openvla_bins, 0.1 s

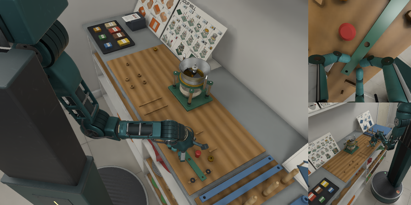R 109 216 944, 0 65 76, -83 43 -37, 25, tips 0 -33 137, 7 4 137, -18 10 136. Base. Camera 864, 0 -65 -76

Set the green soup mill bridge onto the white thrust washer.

128 128 128 128 128 128 13 128 128 128 128 128 128 128 128 128 128 128 128
